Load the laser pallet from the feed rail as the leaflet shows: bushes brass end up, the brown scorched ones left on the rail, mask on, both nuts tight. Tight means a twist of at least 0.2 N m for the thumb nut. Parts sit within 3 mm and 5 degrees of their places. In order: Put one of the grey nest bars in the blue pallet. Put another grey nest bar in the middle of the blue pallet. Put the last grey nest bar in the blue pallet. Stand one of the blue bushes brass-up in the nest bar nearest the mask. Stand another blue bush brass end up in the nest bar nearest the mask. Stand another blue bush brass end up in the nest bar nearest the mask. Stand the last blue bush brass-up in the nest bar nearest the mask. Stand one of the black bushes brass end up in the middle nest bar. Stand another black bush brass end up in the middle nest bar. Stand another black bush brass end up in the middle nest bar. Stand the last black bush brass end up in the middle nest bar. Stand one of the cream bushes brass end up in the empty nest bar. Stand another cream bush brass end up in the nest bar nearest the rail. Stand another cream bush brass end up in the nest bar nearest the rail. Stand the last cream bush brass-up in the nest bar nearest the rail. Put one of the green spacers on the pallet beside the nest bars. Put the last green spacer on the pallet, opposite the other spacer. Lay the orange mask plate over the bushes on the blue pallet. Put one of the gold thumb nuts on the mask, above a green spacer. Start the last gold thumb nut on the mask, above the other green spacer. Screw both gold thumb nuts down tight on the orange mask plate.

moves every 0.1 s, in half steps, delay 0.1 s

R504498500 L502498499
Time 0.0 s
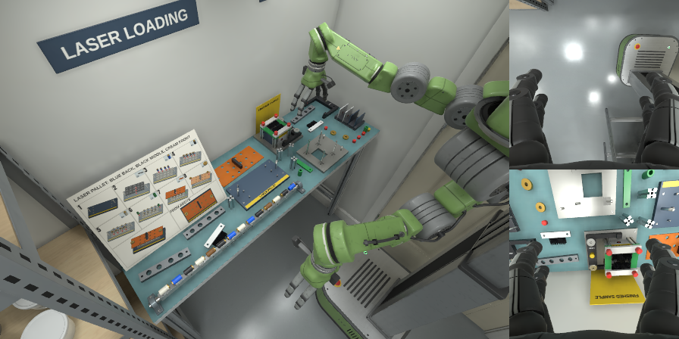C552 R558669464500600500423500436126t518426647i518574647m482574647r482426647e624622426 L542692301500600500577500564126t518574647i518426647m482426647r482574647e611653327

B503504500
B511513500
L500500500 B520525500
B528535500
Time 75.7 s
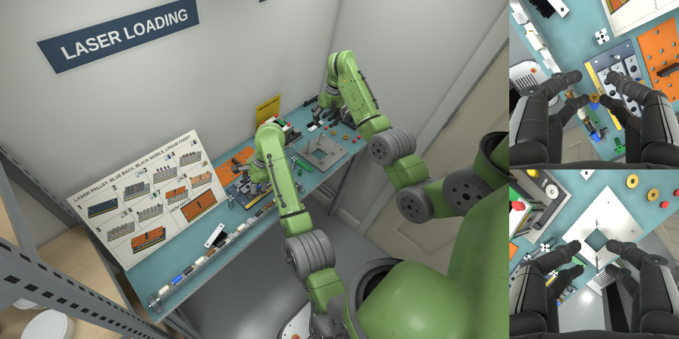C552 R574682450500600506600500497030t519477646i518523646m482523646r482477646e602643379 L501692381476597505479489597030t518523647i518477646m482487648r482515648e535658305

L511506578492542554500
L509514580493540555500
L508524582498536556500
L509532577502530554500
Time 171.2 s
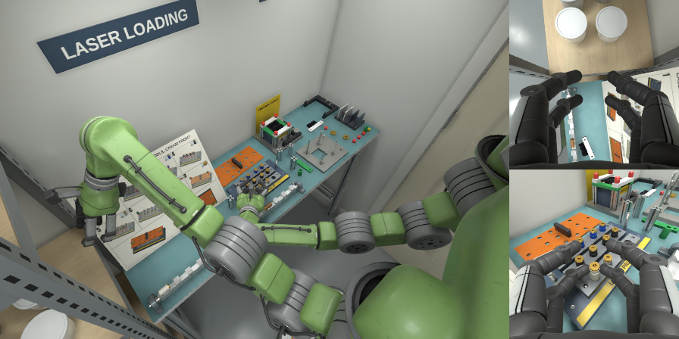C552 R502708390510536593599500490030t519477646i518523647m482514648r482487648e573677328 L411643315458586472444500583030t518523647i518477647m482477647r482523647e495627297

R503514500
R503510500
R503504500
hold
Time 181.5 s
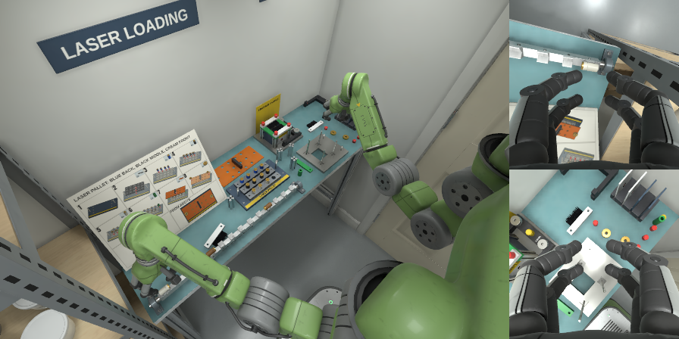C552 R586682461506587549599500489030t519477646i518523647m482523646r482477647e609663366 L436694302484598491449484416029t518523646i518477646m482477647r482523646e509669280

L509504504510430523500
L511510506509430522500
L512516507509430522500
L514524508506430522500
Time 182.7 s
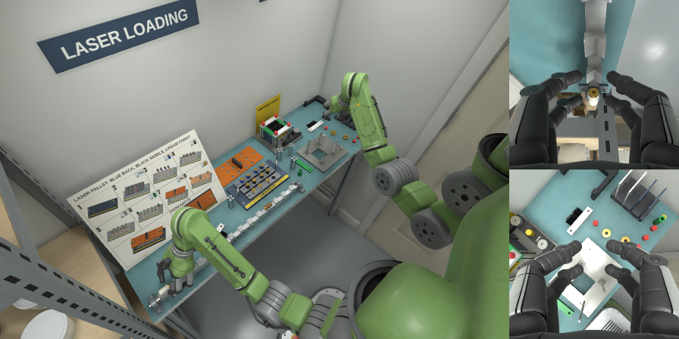C552 R586682461506587549599500489030t519477646i518523647m482523646r482477647e609663366 L442713306466589469567499425029t518523646i518477646m482477647r482523646e518693285

hold
hold
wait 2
Lm500503501r500497501
hold
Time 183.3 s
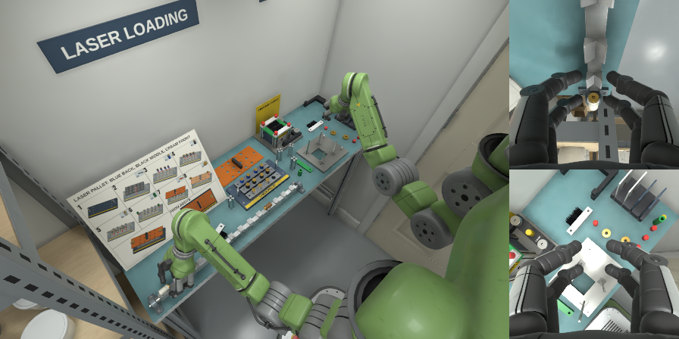C552 R586682461506587549599500489030t519477646i518523647m482523646r482477647e609663366 L442714306466589470567500426029t518523646i518477646m482477647r482523646e519693284

hold
Lm500504500r500497500
Lm500504500r500496500
Lm500504500
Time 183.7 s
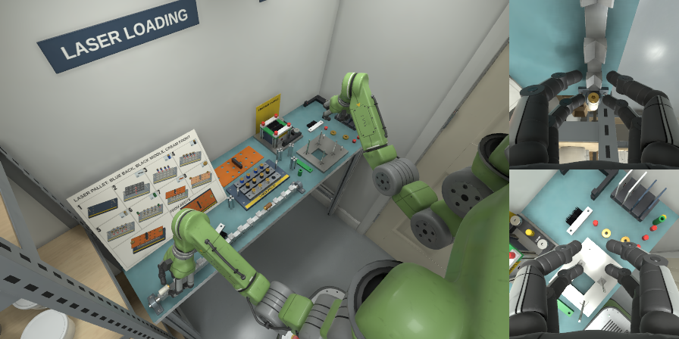C552 R586682461506587549599500489030t519477646i518523647m482523646r482477647e609663366 L442714306466589470567500426029t518523646i518477646m482481648r482520647e519693284

Lm500505499r500496500
Lm500505499r500496499
Lm500505499r500496499
Lr500496499
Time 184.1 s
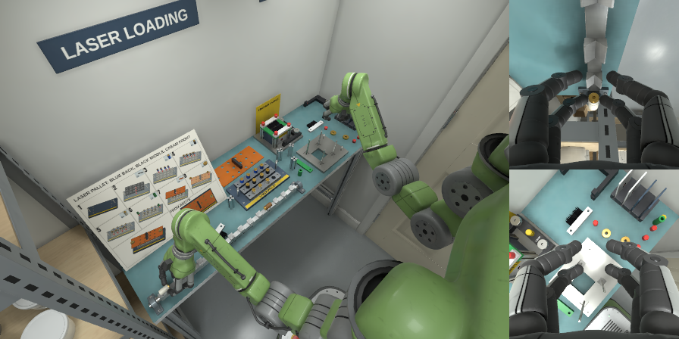C552 R586682461506587549599500489030t519477646i518523647m482523646r482477647e609663366 L442714306466589470567500425029t518523646i518477646m482485647r482515647e519693284

Lm500504499r500496500
Lm500505499
hold
L501492498r500496499
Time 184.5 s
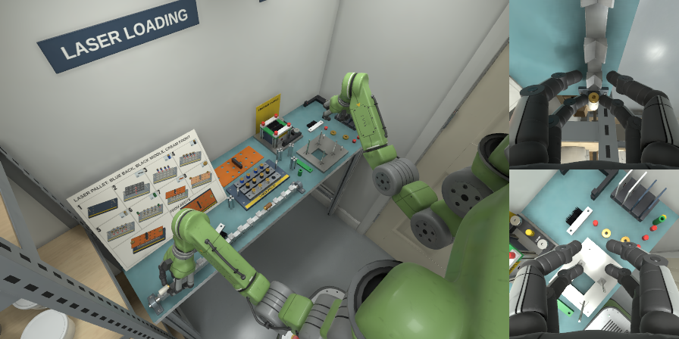C552 R586682461506587549599500489030t519477646i518523647m482523646r482477647e609663366 L442714306466589470567500425029t518523646i518477646m482485647r482514648e519693284

L503482500m500506498r500495499
L506472505500506497500m500507497r500494498
L512466514500516493500r500493497
L522466527501528486500
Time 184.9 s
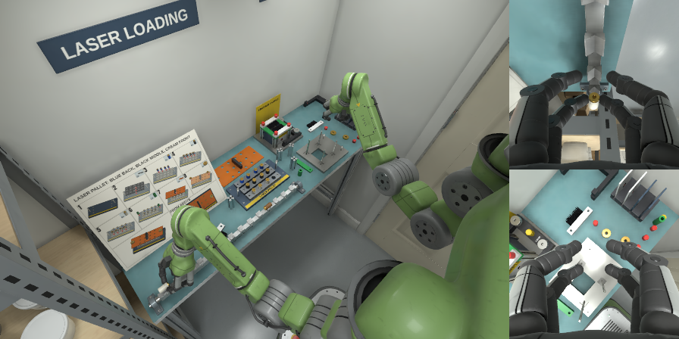C552 R586682461506587549599500489030t519477646i518523647m482523646r482477647e609663366 L443710307467590471564499423029t518523646i518477646m482487647r482514648e518692285

L531470539500540480500
L538472549498552473500
L542476557496558472500
L544480558492560474500
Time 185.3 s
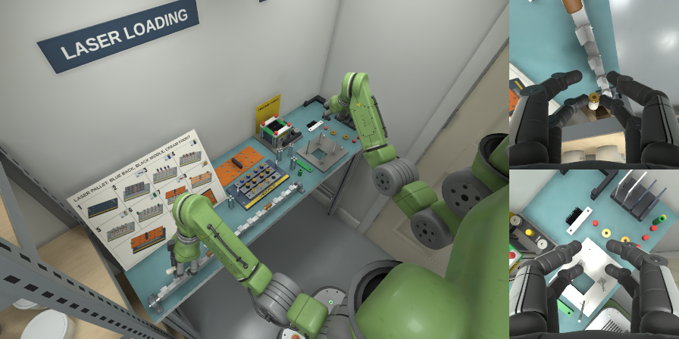C552 R587682461506587549599500489030t519477646i518523647m482523646r482477647e609663366 L450704317474594480534489407029t518523646i518477646m482486647r482514647e519682286

L542484560489562474500
L542488560488562476500
L542488560487562480500
L545490560486564482500
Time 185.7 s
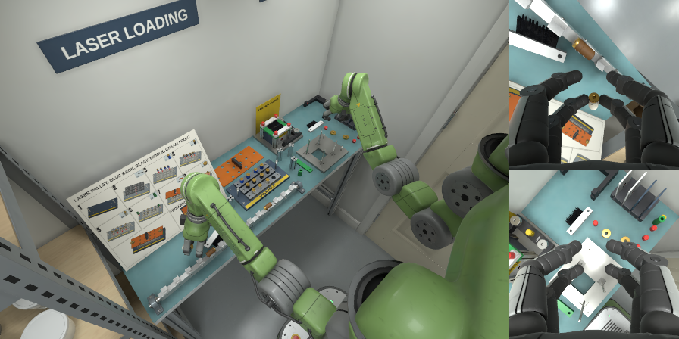C552 R586682461506587549599500489030t519477646i518523647m482523646r482477647e609663366 L459701330483597481485479404029t518523646i518477646m482486647r482514647e521670290

L548492559483564482500
L548492559483564487500
L548492559483564489500
L549494558482564491500
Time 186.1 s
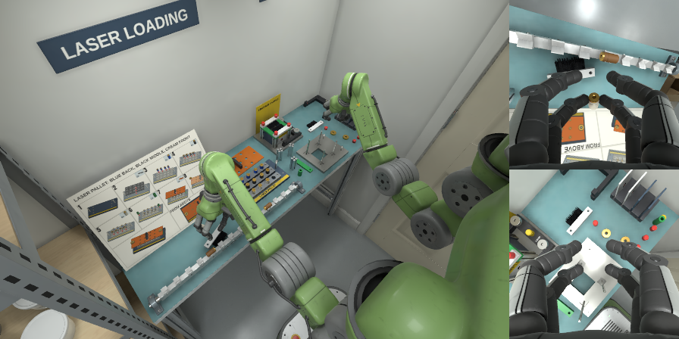C552 R586682461506587549599500489030t519477646i518523647m482523646r482477647e609663366 L470699344484596476438471427029t518523646i518477646m482486647r482514647e523661297

L549496558482564491500
L549496558483564492500
L549496558482564494500
L550496556481564495500
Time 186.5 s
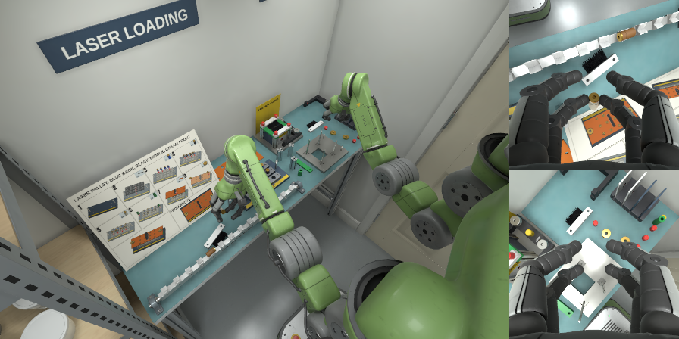C552 R587682461506587549599500489030t519477646i518523647m482523646r482477647e609663366 L480698357477593472410468470029t518523646i518477646m482486647r482514647e527656305

L550496556480564497500
Re499502502 L549498555481564498500e530480533
L549500555480564500500e530490533
L550500556479564501500e533500535
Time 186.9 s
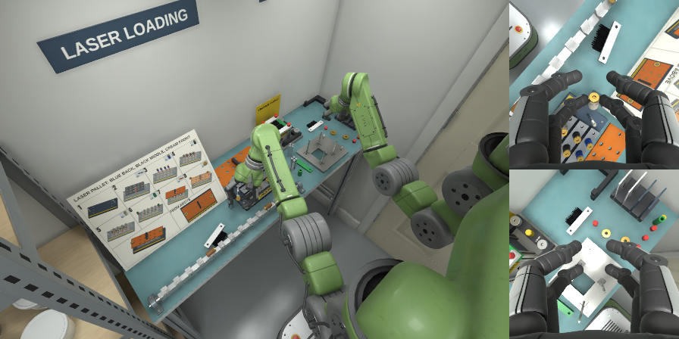C552 R587682461506587549599500489030t519477646i518523647m482523646r482477647e609663366 L491698370464589471407470521029t518523646i518477646m482486647r482514647e533651313

Re498500503 L550500556478564503500e533508535
L549500555476562505500
L547502554474562508500
L549504555473562509500
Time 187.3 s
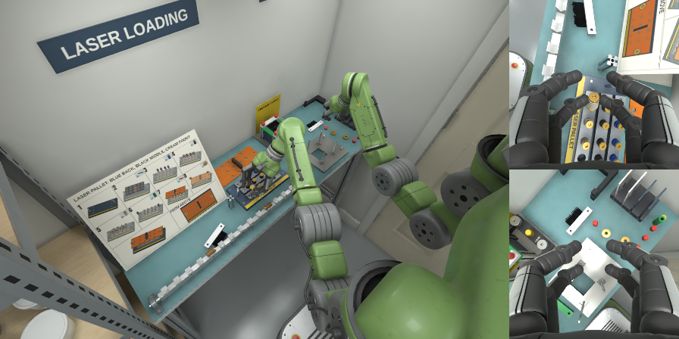C552 R587682461506587549599500489030t519477646i518523647m482523646r482477647e609663366 L501698384449582475430477567029t518523646i518477646m482486647r482514647e541651321

L550506553473560515500
L550508553475558519500
L550510553476558522500
L545512550479554524500
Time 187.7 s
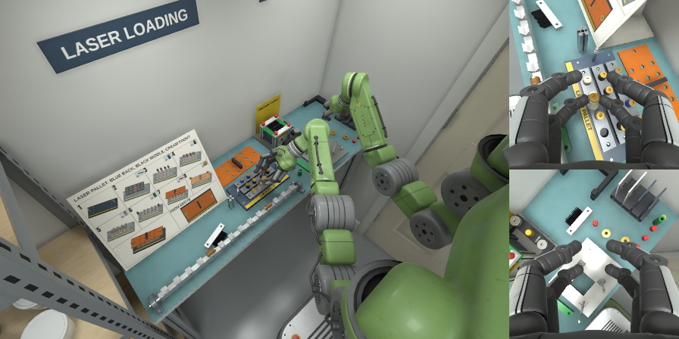C552 R587682461506587549599500489030t519477646i518523647m482523646r482477647e608663366 L512700397430571486470489595029t518523646i518477646m482486647r482514647e551650327

L540516543484546528500
L533520535489538524500
L527524528494530521500
R500498497 L515524517497520513500
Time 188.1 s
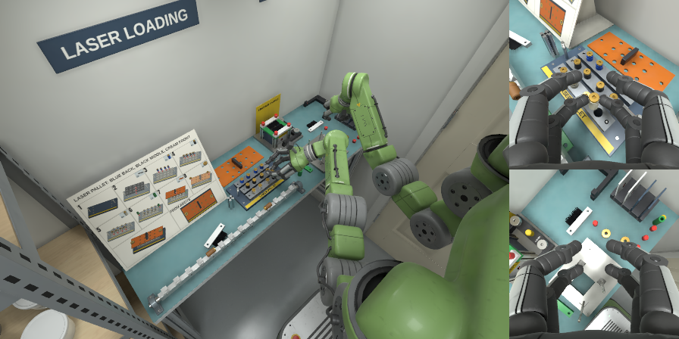C552 R587682461506587549599500489030t519477646i518523647m482523646r482477647e608663366 L520703407417555503503500600029t518523646i518477646m482486647r482514647e559654330

L507522508500510507500
hold
L500504497
L499500494503502500500
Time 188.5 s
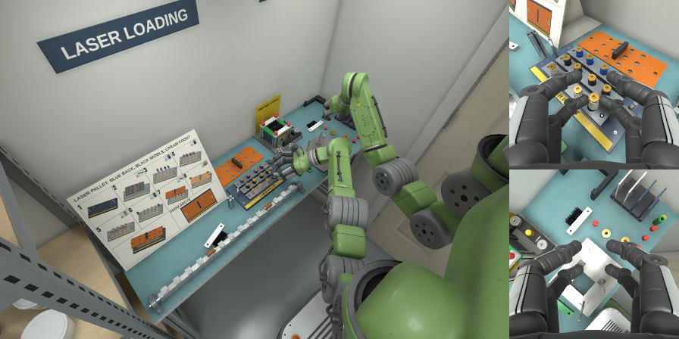C552 R587682461506587549599500489030t519477646i518523647m482523646r482477647e608663366 L522707409414551508510501599029t518523646i518477646m482486647r482514647e562657330

L499498494
hold
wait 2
L498498496
L496498495
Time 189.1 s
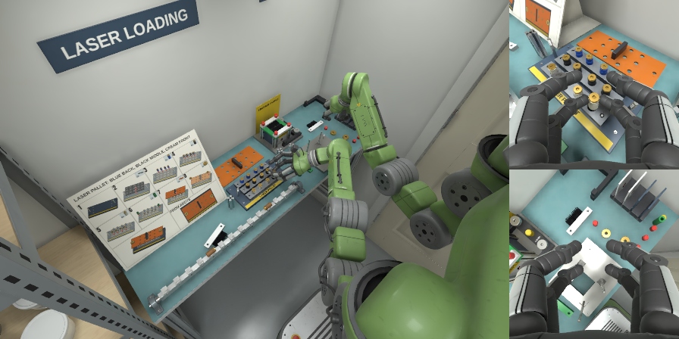C552 R587682461505587549599500489030t519477646i518523647m482523646r482477647e608663366 L522707409414551509511500599029t518523646i518477646m482486647r482514647e562657329

hold
hold
hold
L502498494502498504500
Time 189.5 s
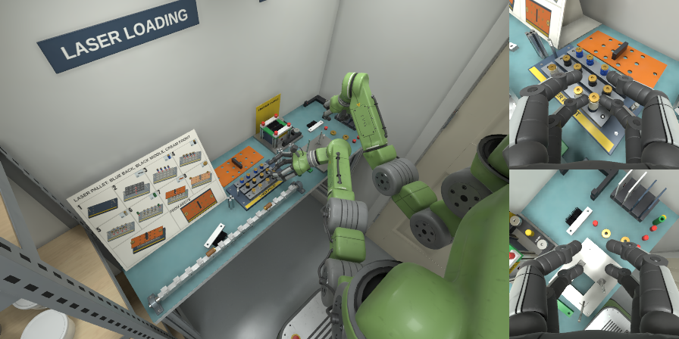C552 R587682461506587549599500489030t519477646i518523647m482523646r482477647e608663366 L522707409414551509511500599029t518523646i518477646m482486647r482514647e561658329

L503498492504500505500e504512498
Re499498504 L503500492504500505500e504518495
L501502496
L500506497
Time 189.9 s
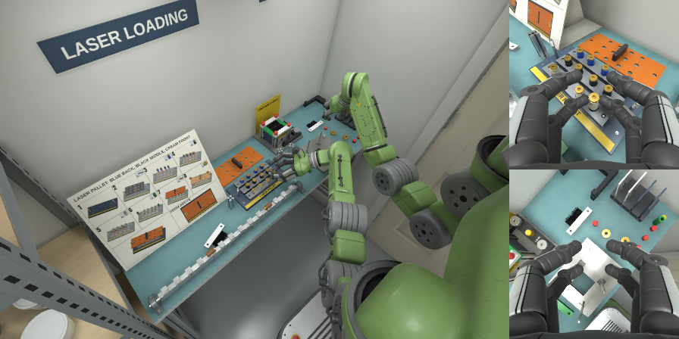C552 R587682461505587549599500489030t519477646i518523647m482523646r482477647e608663366 L522707408413548510510499599029t518523646i518477646m482486647r482514647e562660328

L500508497
L501514496
L500514497
L500514497
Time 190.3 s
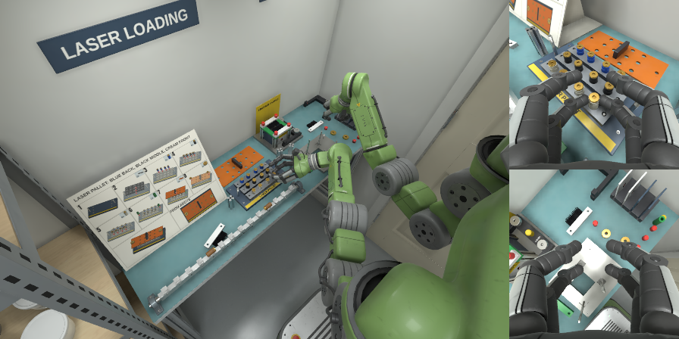C552 R587682461506587549599500489030t519477646i518523647m482523646r482477647e608663366 L522710408413548510510499599029t518523646i518477646m482486647r482514647e562661329

L500510497
hold
Le498520493
Le498520493
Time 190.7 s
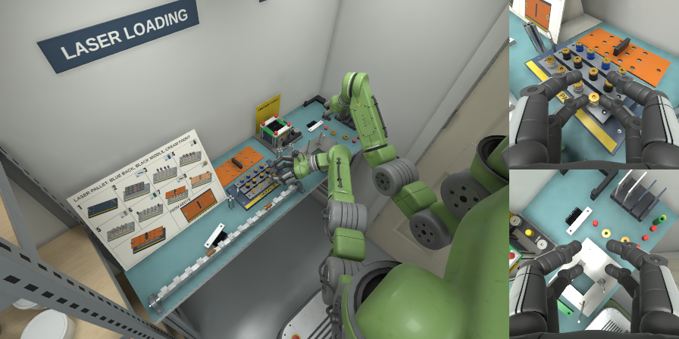C552 R587682461505587549599500489030t519477646i518523647m482523646r482477647e608663366 L522712409413548510510499599029t518523646i518477646m482486647r482514647e562661329

hold
hold
R485494483 Lm500505498r500498499
R467488470 L499498494m500502500r500499500
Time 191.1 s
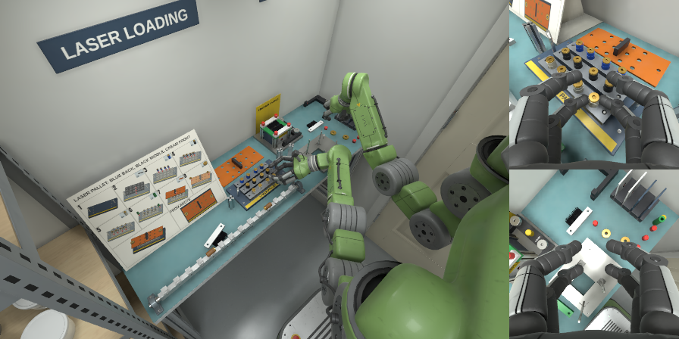C552 R586682461506587549599500489030t519477646i518523647m482523646r482477647e608663366 L522712409413548510510498599029t518523646i518477646m482486647r482514647e562663329

R450490457499500502500 Lm500499500r500501500
R438494445 L498498496t500502500i500498500m500498500
R432488441 L500496497t500503500i500497500m500498500r500501500
R432484441 L500494497t500502500i500498500m500498500r500501500
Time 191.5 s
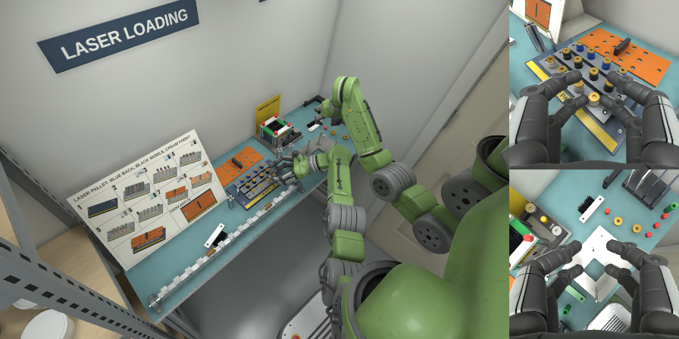C552 R575680451505587549599500489030t519477646i518523647m482523646r482477647e605663362 L522712408413548510510499599031t518524646i518476646m482485647r482516647e562663328

R442490448 L500486497t500499500i500501500
R454502458500500500500 L499480494t500497500i500503500m500495499r500505499
R474512475 L490472487500498497500t500498500i500502500m500493499r500507499
R488518489 L478464476500496497500
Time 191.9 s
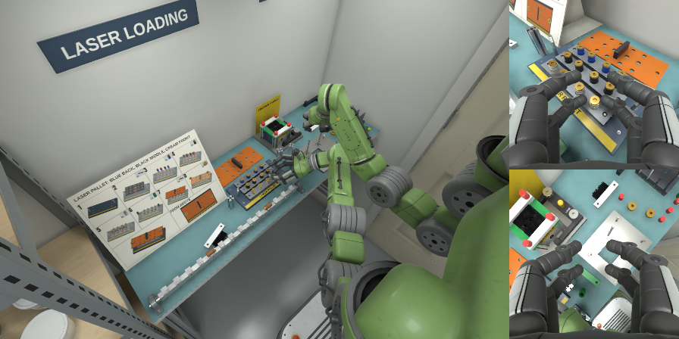C552 R563679441505587549599500489030t519477646i518523647m482523646r482477647e601663357 L522709408413548510510499599030t518523646i518477646m482482647r482518647e562663328

R496512495500500500500 L460466457499492494500e475516466
L442470438500488490500
L425478423500484487500
L414482412500480487500
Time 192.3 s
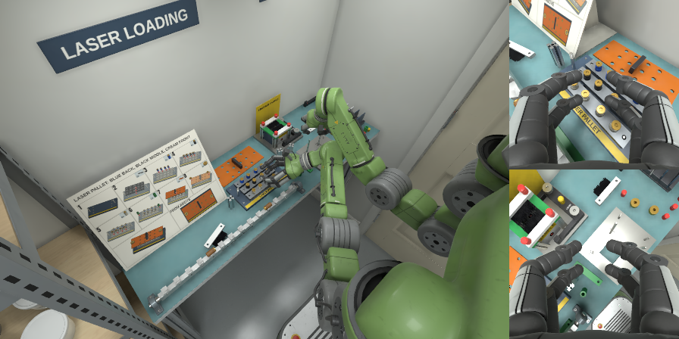C552 R562682441505587549599500489030t519477646i518523647m482523646r482477647e601664356 L512702398416554504504498600030t518523646i518477646m482477646r482523647e557666319

L410484406500480487500
L410486406500480487500
L412488408500480487500
L412488408500480487500
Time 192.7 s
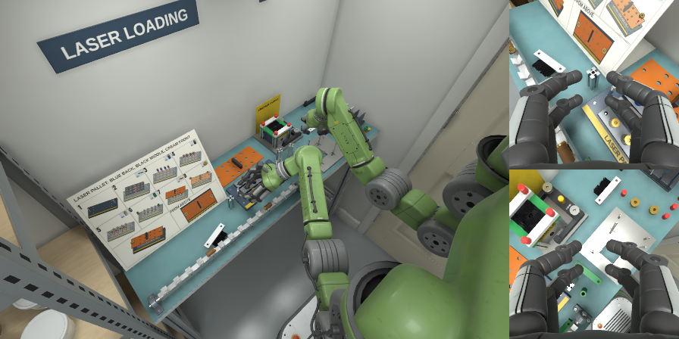C552 R562682440505587549599500489030t519477646i518523647m482523646r482477647e601664356 L493699377422563494490498599030t518523646i518477646m482477646r482523647e547669306

L410486406501480486500
L409484405503480487500
L410486406501480488500
L412486408501482488500
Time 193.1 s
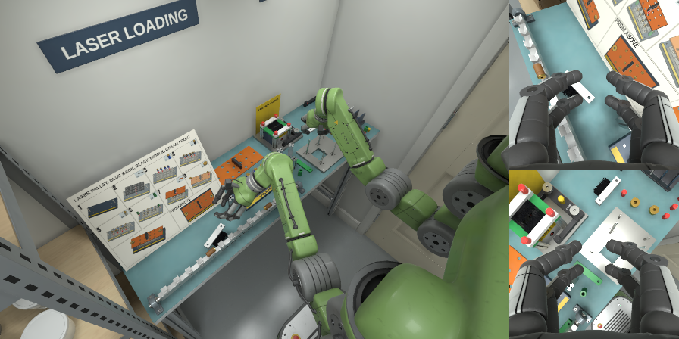C552 R562681440505587549599500489030t519477646i518523647m482523646r482477647e601664356 L473696357431571485476498597030t518523646i518477646m482477646r482523647e540670296

L410484406504482488500
L410482406504480488500
L412484408503480490500
L412482408503482490500
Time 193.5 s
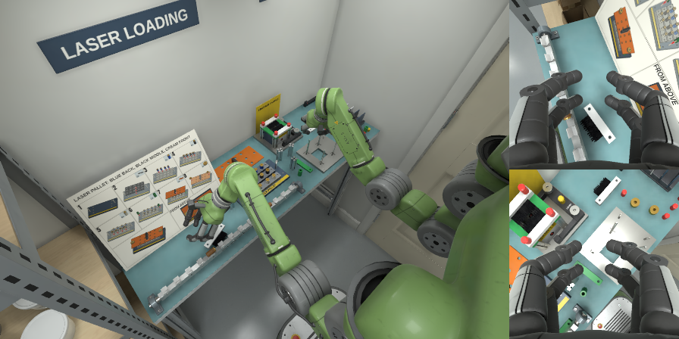C552 R562681440505587549599500489030t519477646i518523647m482523646r482477647e601664356 L454693337441577478463498593030t518523646i518477646m482477646r482523647e532669290

R501500498 L412482408504482488500
L414484409506482489500
L420488414504482491500
L428492423503484492500
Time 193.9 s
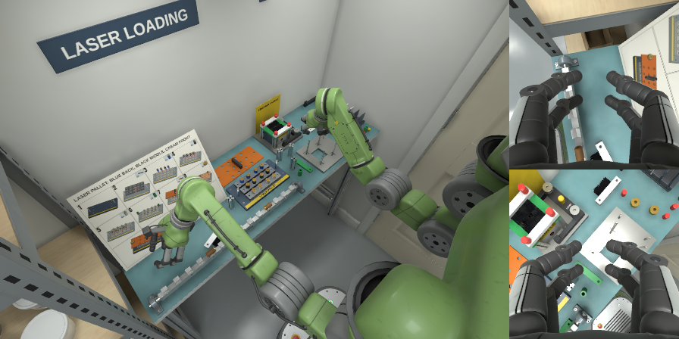C552 R562682440505587549599500489030t519477646i518523647m482523646r482477647e601664356 L434691317452583473450499587030t518523646i518477646m482477646r482523647e522665287

L440500437503488492500
L455506450504490495500
L471512468501494498500
L488516483500498500500
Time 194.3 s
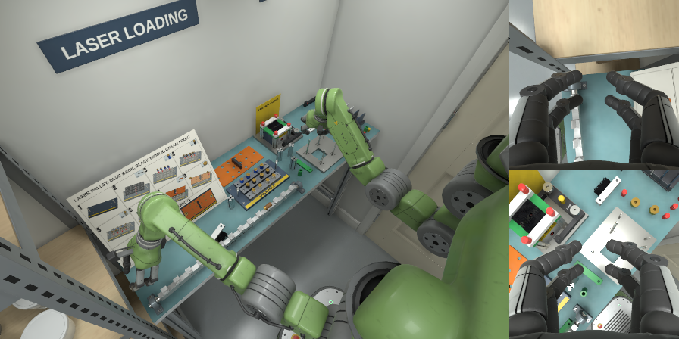C552 R562682440505587549599500489030t519477646i518523647m482523646r482477647e601664356 L422692304459587471442500582030t518523646i518477646m482477646r482523647e511662285

L498510493
hold
hold
hold
hold
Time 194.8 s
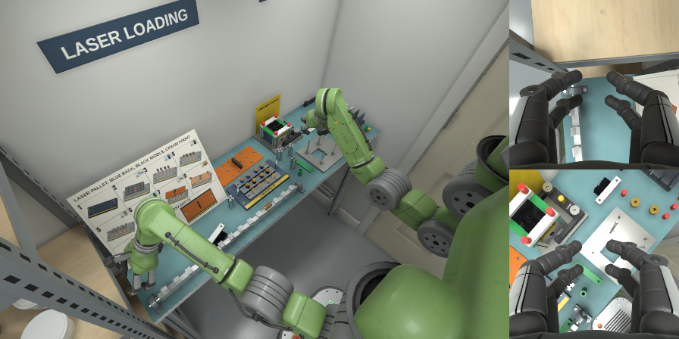C552 R562682440505587549599500489030t519477646i518523647m482523646r482477647e601664356 L421693303459587471442500582030t518523646i518477646m482477646r482523647e510663284

L504498501
hold
L504498501
hold
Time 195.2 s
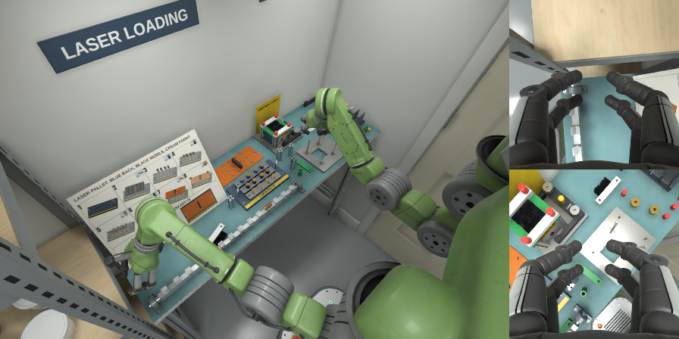C552 R562682440505587549599500489030t519477646i518523647m482523646r482477647e601664356 L421693303459586471442500582030t518523646i518477646m482477646r482523647e510663284

hold
hold
B501498500
B503490500
B506479500
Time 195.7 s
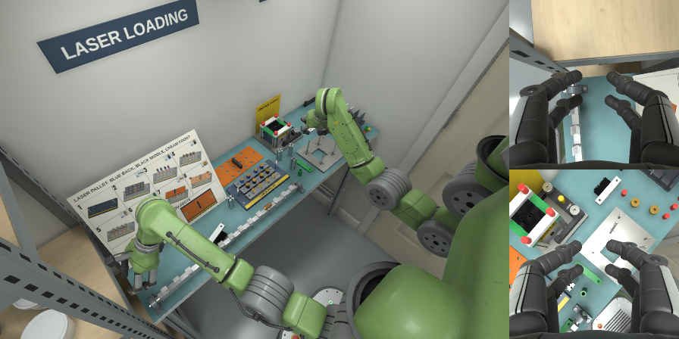C552 R562681440505587549599500489030t519477646i518523647m482523646r482477647e601664356 L421693303459586471442500582030t518523646i518477646m482477646r482523647e511664285

B509469500
B512459500
B515451500
B516445500
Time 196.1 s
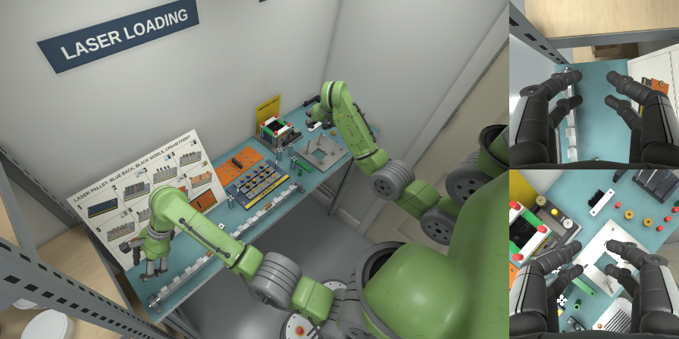C552 R569681451505587550599500489030t519477646i518523647m482523646r482477647e609664368 L429694314459587471442500582030t518523646i518477646m482477646r482523647e518663296

B517441500
B518438500
B519438500
B518440500
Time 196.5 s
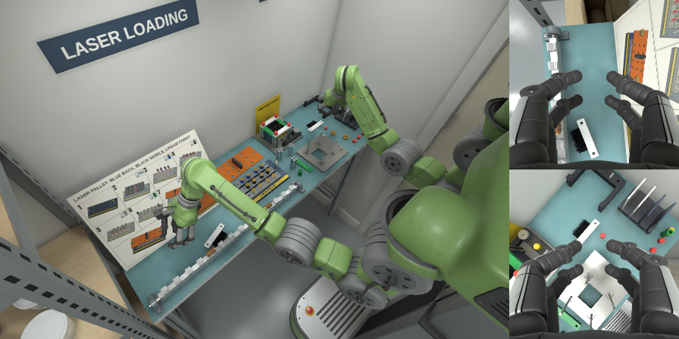C552 R585682474505587549599500489030t519477646i518523647m482523646r482477647e623664390 L444693337459586471442500582030t518523646i518477646m482477646r482523647e533663318

B517444500
B515449499
B513455499
B511464500
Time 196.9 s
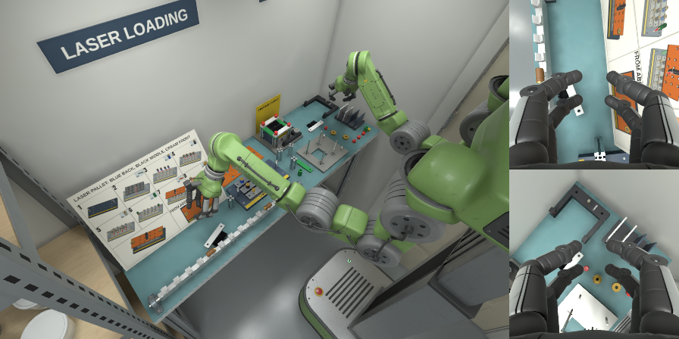C552 R600682496505587549599500489030t519477646i518523647m482523646r482477647e638664411 L459693359459586471442500582030t518523646i518477646m482477646r482523647e548664340

B508474500
B504485500
hold
hold
